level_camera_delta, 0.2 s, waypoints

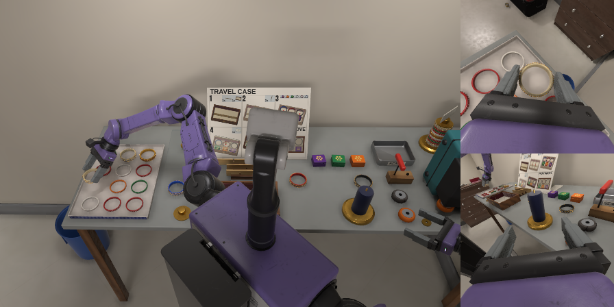R 576 982 641, -69 21 69, 71 0 71, 94. L -560 1014 903, -58 68 -45, -62 -1 78, 69. Base. Camera 1858, -2 71 70, 100 2 0

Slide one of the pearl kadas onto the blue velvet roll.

R500500500500499499500 L500484500499500499497 B501500500
